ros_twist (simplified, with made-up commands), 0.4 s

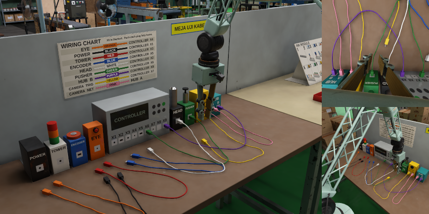R 56 -732 957, -2 -7 -100, 99 -12 -1, 27. Base. Camera 1041 232 1540, -56 -74 -37, -79 61 -2

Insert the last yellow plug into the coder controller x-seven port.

twist: {linear: {x: 0.117, y: 0.120, z: -0.021}, angular: {x: 0.00, y: -0.02, z: -0.19}}
gripper: {position: 0.028}
cmd_vel: {linear: {x: 0.000, y: 0.000}, angular: {z: 0.000}}
